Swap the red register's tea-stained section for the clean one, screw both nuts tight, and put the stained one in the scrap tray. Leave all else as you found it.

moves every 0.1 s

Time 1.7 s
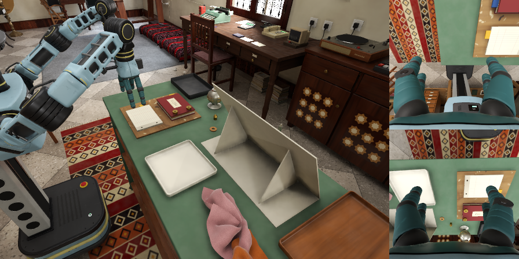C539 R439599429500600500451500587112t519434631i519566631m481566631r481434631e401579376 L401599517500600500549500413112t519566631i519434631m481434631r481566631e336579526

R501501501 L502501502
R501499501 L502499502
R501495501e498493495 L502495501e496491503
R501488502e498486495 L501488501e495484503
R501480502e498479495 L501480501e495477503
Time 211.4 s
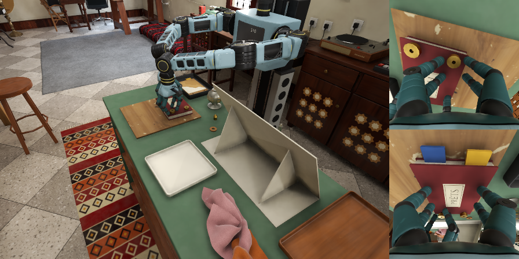C539 R464639497519592465587501549081t519452631i519549631m481548632r481452631e476581589 L466641471500600500434500425033t519524631i519475631m481476631r481524631e541575458

L495501488500420500500
Ri500497502 L498501488500420500500
L501501488500419500500
L503501488500419500500t500495500i500506500m500505500r500495500
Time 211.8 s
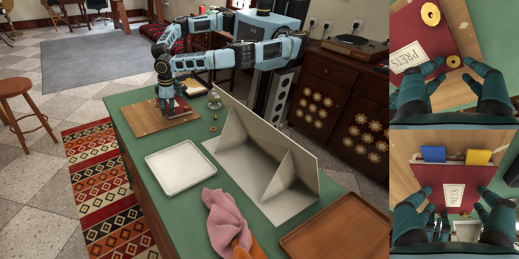C539 R464639497519592465587500549081t519452631i519549631m481548632r481452631e476581588 L465641467500600500516500401033t519524631i519475631m481476631r481524631e540575459

L506502489500419500500i500510500
L508502491500423500500t500495500i500505500m500505500e505493491
L507502494500444500500t500495500i500505500m500505500r500495500e504493493
L504501496500468500500t500495500i500499500m500505500r500495500
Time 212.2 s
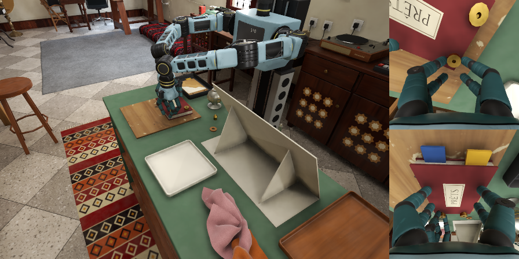C539 R464639497519592466587500549081t519452631i519548631m481548632r481452631e476581588 L467641463499600499583500445022t519519631i519480631m481481631r481519631e542573456

Lt500499500i500502500m500501500r500499500
Ri500496501 Lt500493497i500513495m500510496r500491496
Lt500487494i500523490m500519491r500482492
Lt500483492i500528486m500524488r500476488
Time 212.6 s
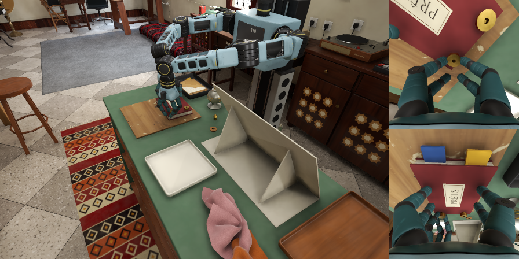C539 R464639497519592466587500549080t519452631i519548631m481548632r481452631e476581588 L467641463500600500589500455018t519517631i519482631m481490628r481511628e542572456

Ri500496500 L500501500500504500500i500527487m500518491r500482491
L497500502500524500500t500482493i500528487r500486493
L494500505500548500500m500513493
L492500508500567500500t500483493
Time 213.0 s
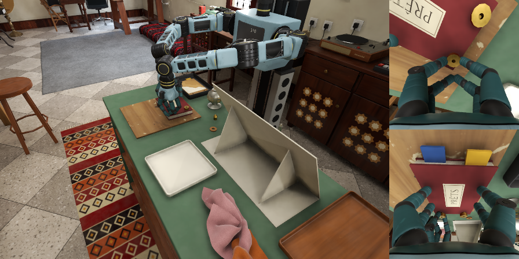C539 R464639497519592465587501549081t519452631i519548631m481548632r481452631e476581589 L466641463499600500578500438017t519516630i519482631m481495626r481506626e542573456

L493501511500576500500
Ri500496501 L496501512500580500500t500484493i500527487m500512494r500488494
Rt500502501 L499501513500581500500t500485494i500525489m500511495r500489495
L502501512500581500500t500486494m500510495r500490495
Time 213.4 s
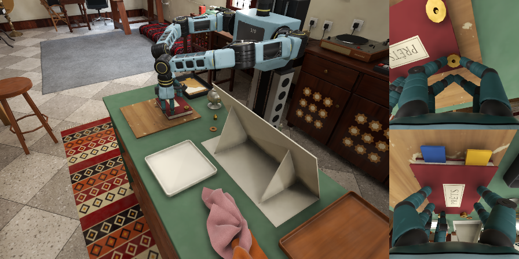C539 R464639497519592465587501549081t519452631i519549631m481548632r481452631e476581589 L464641467499600500505500400017t519516630i519482631m481495626r481506627e540575459

L505501511499581500500i500524489m500509495r500491495
L507501510499581500500t500487495i500523490m500509496r500491496
L510501508499581500500m500508496r500492496
L512501506500581500500t500488496i500522491m500507497
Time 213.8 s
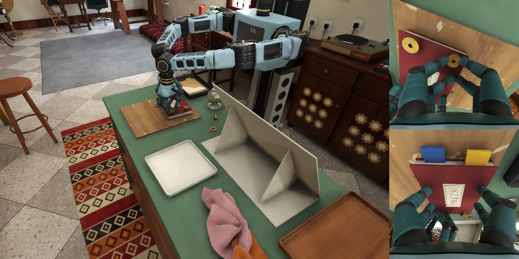C539 R464639497519592465588501548081t518452631i519548631m481548632r481452631e476581589 L466641471499600500425499434017t518516630i519482631m481494627r481506627e541575458

L513501504500581500500r500493497
Rt501502500 L513502501500581500500i500521492m500506497r500494497
Ri500496501 L513502498500581500500t500488495i500519492
Ri500496502 L512502495499581500500t500489496i500518493m500505498r500496498
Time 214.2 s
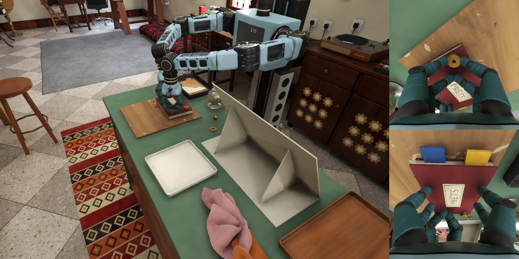C539 R464639497519592465588500548081t518451631i519548631m481548632r481452631e476581589 L470641472499600501401499516017t518516631i519483631m481494627r481506627e544575453

L511501492499581500500t500490496i500517493m500504498e508497489
Rt501503501 L510501490500581500500m500503499r500497499e508498489
Ri500496502e501507501 L507501488500581500500i500517494e508498492
L505501487500581500500i500517493m500504498r500496498
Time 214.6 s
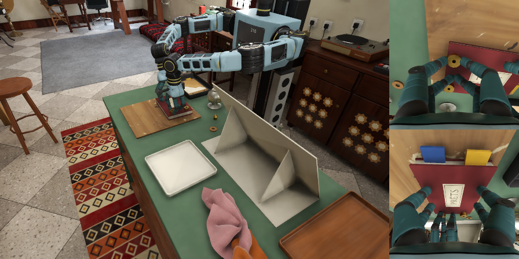C539 R464639497519592466587500549080t518451631i519548631m481548632r481452631e476581588 L474641470500600501451499587018t518517631i519483631m481494627r481507628e546574450

Ri500496501 L502501486500581500500i500518493
L499501486500581500500
L496500487500581500500t500489496m500505498r500495498
L493500488500581501500t500488495i500518492r500494497
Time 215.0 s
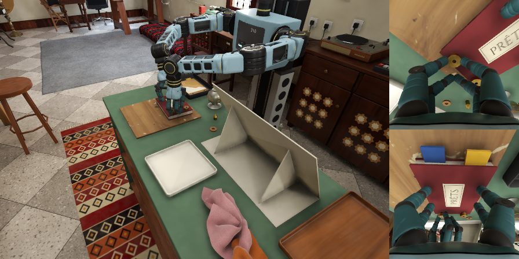C539 R464639497519592466587500549080t519452631i519548632m481548632r481452631e476582588 L474641465500600501537499593018t518517631i519483631m481494627r481507627e547575449

L490501490500581501500t500491497i500514495m500504498r500496498
Rt501503500 L489501493500581501500t500497499i500505498m500501499r500499499
L489501495499573501500t500501500i500499500m500499500r500501500
L495501498499531500500t500503500i500497500m500497500r500503500
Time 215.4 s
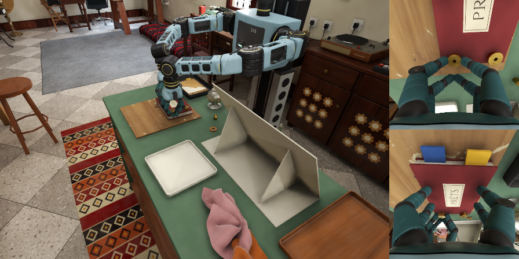C539 R464639497519592466587500549080t519452631i519548631m481548632r481452631e476582588 L471641463500600500595500531020t518518631i519482631m481493627r481507627e546577451

Ri500495500 L502501501499484500500t500505500i500495500m500495501r500505501
L508502504500447500500t500507500i500492500m500487502r500512502
L511502506500429500500i500495500m500487503r500513503
Rt501504501e500504499 L510502508501422500500t500502500m500488503r500512503e506493493
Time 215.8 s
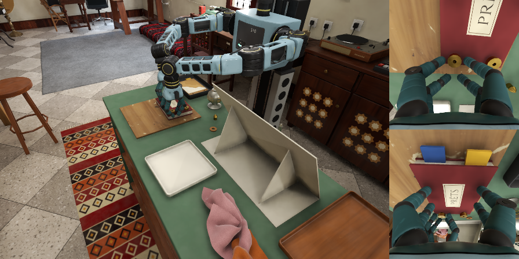C539 R464639497519592465587500549081t519452631i519548631m481548632r481452631e476582589 L472641463500600500580500561033t518525631i519476631m481484629r481516629e547577449

L508501510501420500500m500492502
L505501512501419500500r500505501
L502500513501419499500
L499501513500419499500
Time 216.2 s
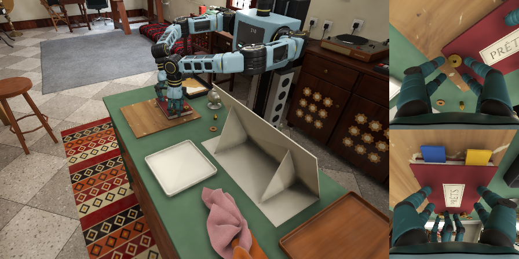C539 R464639497519592465587501549081t519452631i519548631m481548632r481452631e476582589 L474641467500600500504500600033t518525631i519476631m481477631r481524631e548575448

L496502513500419499500
Ri500495502 L493502512500419500500
L491502510500419500500
L489501508500419500500
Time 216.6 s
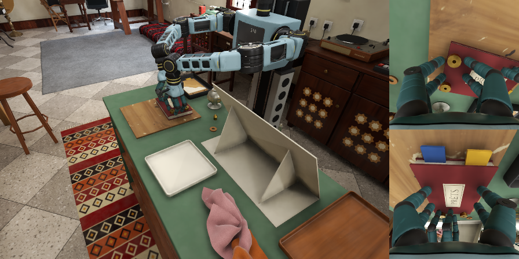C539 R464639497519592465587501549081t519452631i519549631m481548632r481452631e476582589 L473641471500600500425500566033t518525631i519476631m481476631r481524631e545574451

L489501505500419500500
L488501502500419500500
Ri500494501 L488501499500419500500
L488501496500419500500
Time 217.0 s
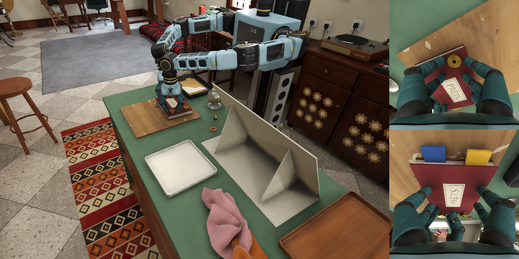C539 R464639497519592466587500549080t519452631i519548631m481548632r481452631e476582588 L469641472500600500402500483033t518525631i519476631m481476631r481524631e542575455

L490501495500419500500
L492502492500419500500
L494502491500419500500
Re500504499 L495502489500419500500e497497505
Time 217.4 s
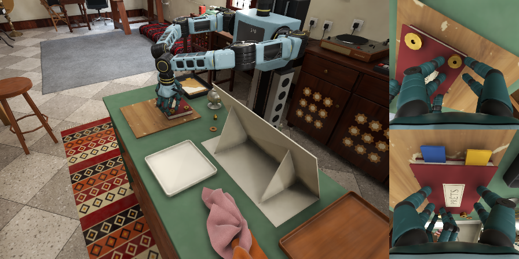C539 R464639497519592466587500549080t519452631i519548631m481548632r481452631e476582588 L466641470500600500452500412033t518525631i519476631m481476631r481524631e541575458

L497502488500419500500e499497503
L500501487500419500500e501496499
L503501487500419500500t500495500i500505500m500505500r500495500e502495496
L505501488500419500500
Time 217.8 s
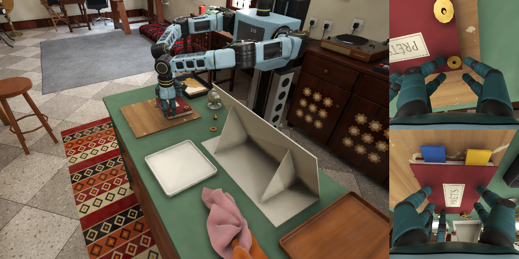C539 R464639497519592465587500549080t519452631i519548631m481548632r481452631e476581588 L465641466500600500538500408032t518524631i519476631m481477631r481524631e541574458

L507501491500424500500t500495500i500505500
Rt500504501 L506501494500444500500t500495500i500505500m500505500r500495500
Lt500495500i500505500m500504500r500495500
Ri500494501 L502501499500486500500t500499500i500501500m500501500r500499500
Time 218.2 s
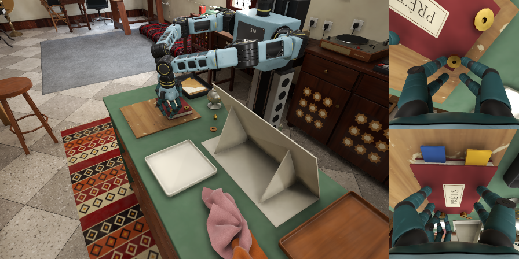C539 R464639497519592466587500549080t519452631i519548631m481548632r481452631e476582589 L467641463500600500587500452021t518518631i519481631m481483631r481518631e542573456

Lt500493497i500511496m500509497r500491497
Lt500487494i500521491m500518492r500482492
Lt500482492i500527487m500524488r500476488
Li500526487
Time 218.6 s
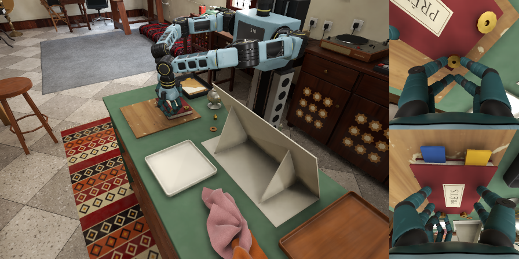C539 R464639497519592465588500548080t518452631i519548631m481548632r481452631e476582589 L467641463500600499590500456017t518517630i519483631m481494626r481506627e542572456

L499501500501504500500t501482493i500528487m500514493r500486493
L496501502500525500500
L494501504500549500500
L493501508500567500500
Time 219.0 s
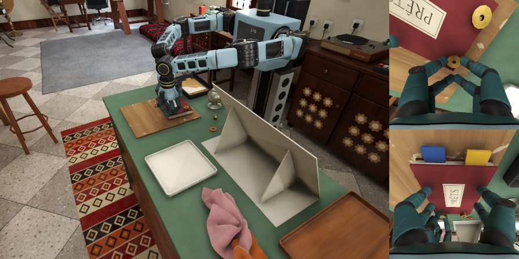C539 R464639497519592466588500548080t518452631i519548631m481548632r481452631e476581589 L466641464499600500578500437017t519516630i519483631m481495627r481506627e542573457

L494501510500576500500t499483493i500526487m500513493r500487493
L496502512500579500500t499485494i500525488m500511494r500489494
Rt501505500 L499502513499581500500i500524489m500510495r500490495
L501501513499581500500t500486495i500523490m500509496r500491496
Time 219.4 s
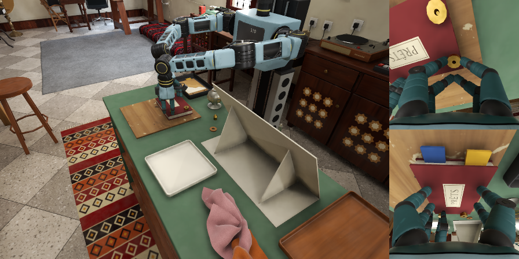C539 R464639497519592465588500548080t518452631i519548631m481548632r481452631e476581589 L465641467499600500505500400017t518516630i519483631m481495627r481506627e540575459

L504501513500581500500i500522490
Rt501504501i500493501 L507501511500581500500t500487495m500508496
L509501510500581500500i500521491r500492496
L511501507500581500500t500487495i500520491m500507496r500493496
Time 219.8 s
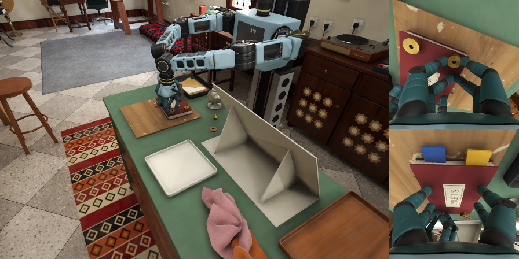C539 R464639497519592466587500549080t518452631i519549631m481548632r481452631e476582589 L466641471499600500425500434017t518517631i519483631m481494627r481506627e541575457

L511501505500581500500
L512501502500581500500m500507497
L513501499500581500500
L513501495500581500500
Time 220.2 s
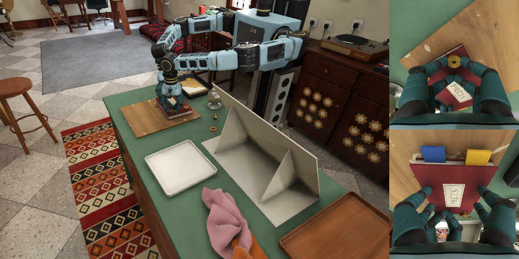C539 R464639497519592465587500549080t519452631i519548631m481548632r481452631e476582589 L470641472499600500401499517017t518517631i519483631m481494627r481506627e544575453

L512501493500581500500
L509502490500580500500e508499490
Ri500493501 L507502488500580500500e507497492
L505502487500580500500e504499494
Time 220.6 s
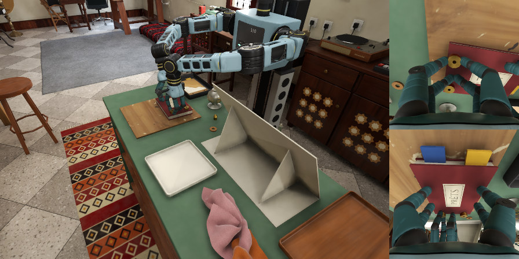C539 R464639497519592465587500549080t519452631i519548631m481548632r481452631e476581589 L474641470500600501451499587017t518517631i519483631m481494627r481506627e546575450

L502501486499581500500i501520491m500508496r500492496
L499501486499581500500
L497501487500581500500
L494501488500581500500
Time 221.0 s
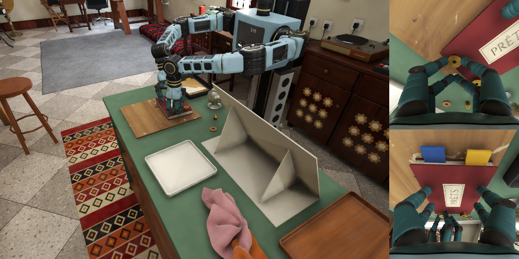C539 R464639497519592465587500549080t518452631i519548631m481548632r481452631e476581589 L474641465500600500537500593017t519517631i519484631m481494627r481506627e547575449

Ri500493502 L492501490500581500500t500489496i501516494m500506497r500494497
L490501492500581500500t500496499i500506498m500502499r500498499
Ri500492502 L490501495500573501500t500501500i500499500m500499500r500501500
L496501498500531501500t500503500i500497500m500497500r500503500
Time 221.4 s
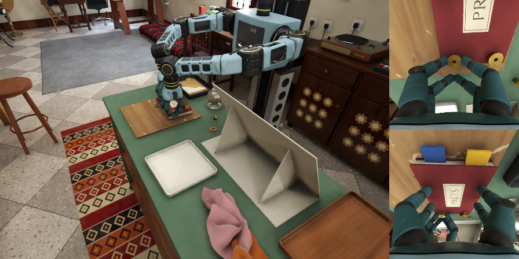C539 R464639497519592466587500549080t518452631i519548631m481548632r481452631e476581588 L471641463500600501595500531019t519518631i519482631m481494627r481507627e546577451

Rt502505501i500492501 L503501501499484500500t500505500i500495500m500495500r500505500
L508501504500447500500t500508500i500493500m500487502r500512502
L509501506500429500500t500505500m500486503r500513503
L509502509500422500500i500497500m500488503r500512503e504494494
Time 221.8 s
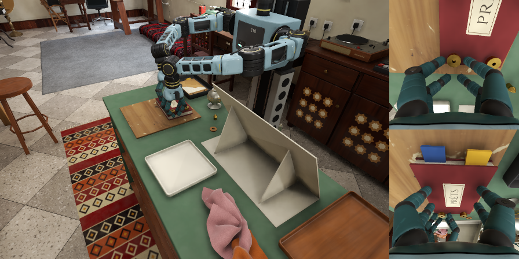C539 R464639497519592466587500549080t519452631i519548631m481548632r481452631e476581588 L472641463500600500580500561033t519525631i519476631m481484629r481516629e547577449

Rt501505501 L507502511500420500500m500492502r500508502e502495497
L505502512501419499500e500495499
L502501513501419500500e499496502
Rt501505500 L499501512501419500500e496497504
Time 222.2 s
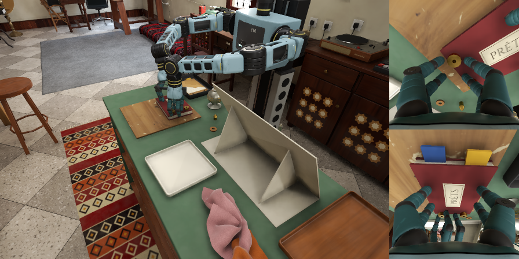C539 R464639497519592466587501549080t519452631i519548631m481548632r481452631e476581588 L474641467500600500504500600034t519525631i519475631m481477631r481523631e548575448

L496501512500419500500e495497507
L493501511500419499500e492498511
Rt500504500 L491502510500419499500m500499500e491498513
L490502508500419500500
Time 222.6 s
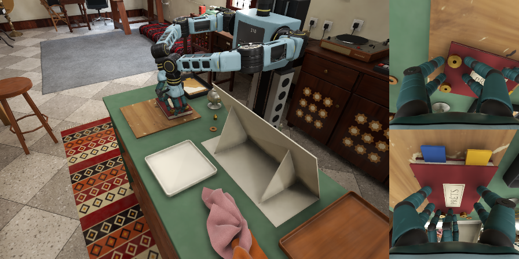C539 R464639497519592466587500549080t519452631i519548631m481548632r481452631e476582588 L473641471500600500425500566034t519525631i519475631m481476631r481524631e545574451

L489501505500419500500
L488501502500419500500
Rt501505501 L487502499500419500500
L488502496500419500500
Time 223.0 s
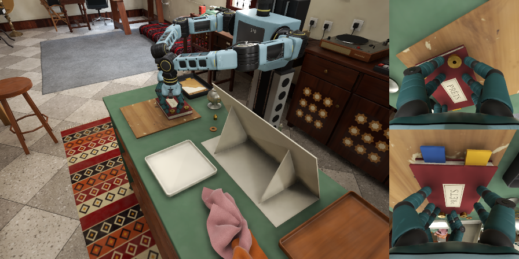C539 R464639497519592466587500549080t518452631i519548631m481548632r481452631e476582588 L469641472500600500402500482034t519525631i519475631m481475631r481524631e542575455

Ri500492500 L489502494500419500500
L491502491500419500500r500501500
Rt501505501 L492502490500419500500
Ri500492501 L495502489500419500500
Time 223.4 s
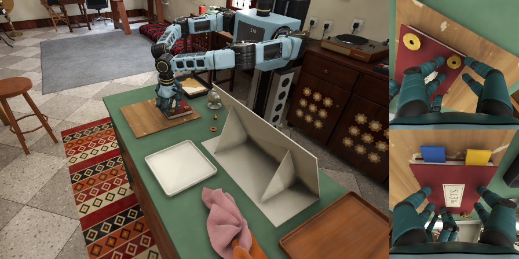C539 R464640497519592465587500549080t519452631i519548630m481548632r481452631e476582589 L466641470500600500452500412033t519525631i519475631m481475631r481524631e540575459

L497501488500419500500
L500501488500420500500
L503501487500419500500t500495500i500505500m500505500r500495500
L506501489500419500500t500490500m500510500r500491500
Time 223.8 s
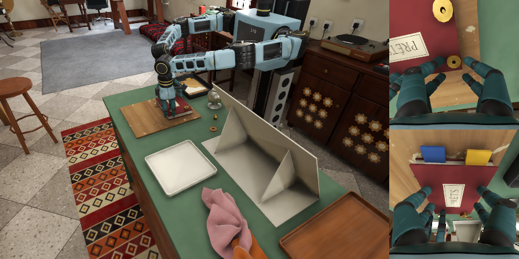C539 R464639497519592465587501549080t519452631i519548630m481548632r481452631e476582589 L465641466500600500538500407032t519524631i519476631m481476631r481524631e540575458

Ri500492502 L508501490500423500500t500495500i500505500m500504500r500494500e507490490
Rt501505501 L507502493500444500500t500495500i500505500m500504500r500496500e505493492
L504501496500468500500t500499500i500501500r500501500e502496496
Lt500493498i500511497m500511497r500491497e500499499
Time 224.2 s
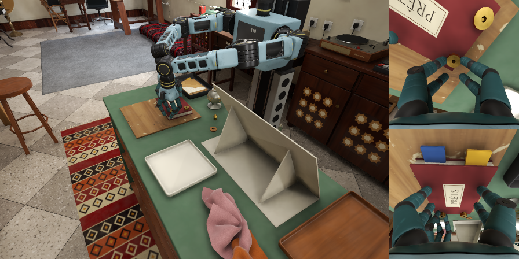C539 R464639497519592465587500549080t519452631i519548631m481548632r481452631e476581589 L467641463499600500588500452021t519518631i519480631m481482631r481518631e542573455

Lt500487494i500520491m500520491r500481492
Lt500482492i500527487m500525487r500474488
Lm500519490r500481490
L499501501500504500500t500481492i500529486m500516492r500484492
